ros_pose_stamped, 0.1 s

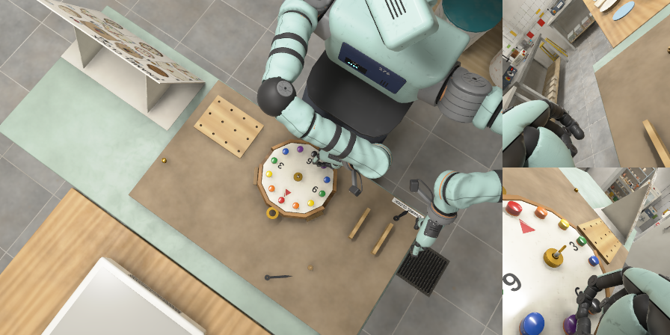R 362 42 59, 0 0 -100, 8 -100 0, 0, tips 14 34 90, 20 40 90, 5 38 53. L 421 333 141, 0 0 -100, -94 -33 0, 24, tips 14 -14 90, 13 -65 92, 5 -36 62. Base. Camera 753 43 1289, -21 -13 -97, -57 82 1
right_pose: {position: {x: 0.3616, y: 0.0424, z: 0.0590}, orientation: {x: 0.999, y: 0.040, z: 0.001, w: 0.001}}
right_gripper: {position: 0.0000}
right_thumb: {thumb_x: 0.0142, thumb_y: 0.0344, thumb_z: 0.0899}
right_index: {index_x: 0.0196, index_y: 0.0403, index_z: 0.0903}
right_middle: {middle_x: 0.0051, middle_y: 0.0375, middle_z: 0.0528}
left_pose: {position: {x: 0.4211, y: 0.3330, z: 0.1414}, orientation: {x: -0.816, y: 0.578, z: 0.000, w: 0.001}}
left_gripper: {position: 0.0243}
left_thumb: {thumb_x: 0.0137, thumb_y: -0.0136, thumb_z: 0.0905}
left_index: {index_x: 0.0132, index_y: -0.0648, index_z: 0.0916}
left_middle: {middle_x: 0.0052, middle_y: -0.0362, middle_z: 0.0620}
base: {forward: 0.0000, left: 0.0000, turn_left: 0.000}

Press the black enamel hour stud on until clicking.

right_pose: {position: {x: 0.3551, y: 0.0212, z: 0.0627}, orientation: {x: 0.999, y: 0.040, z: 0.001, w: 0.001}}
right_gripper: {position: 0.0003}
right_thumb: {thumb_x: 0.0155, thumb_y: 0.0390, thumb_z: 0.0871}
right_index: {index_x: 0.0178, index_y: 0.0364, index_z: 0.0880}
right_middle: {middle_x: 0.0051, middle_y: 0.0376, middle_z: 0.0527}
left_pose: {position: {x: 0.4208, y: 0.3326, z: 0.1417}, orientation: {x: -0.816, y: 0.578, z: 0.000, w: 0.001}}
left_gripper: {position: 0.0250}
left_thumb: {thumb_x: 0.0136, thumb_y: -0.0134, thumb_z: 0.0904}
left_index: {index_x: 0.0131, index_y: -0.0648, index_z: 0.0916}
left_middle: {middle_x: 0.0052, middle_y: -0.0364, middle_z: 0.0617}
base: {forward: 0.0001, left: 0.0001, turn_left: 0.001}
